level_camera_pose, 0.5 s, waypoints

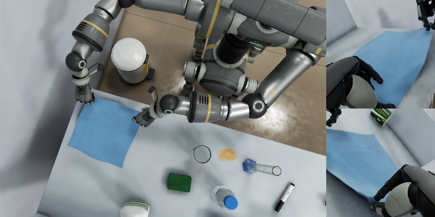R -298 1002 214, 0 100 -4, 4 -4 -100, 0, tips 13 31 104, 14 43 105, 5 38 55, -9 35 49, -18 35 45. L -100 1014 153, -27 93 26, 72 2 69, 25, tips 13 -13 105, 13 -65 105, 5 -37 62, -9 -33 55, -18 -33 50. Camera 1059, 0 99 17, 100 0 0
R426750303500600496504496400000t500500500i500500500m500500500r500500500l500500500 L475753288473593526572502569025t500500500i500500500m500500500r500500500l500500500

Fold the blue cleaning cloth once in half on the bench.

R426751303500600496505496400000t501505499i501494498 L476760288472593523565501576025t499500500
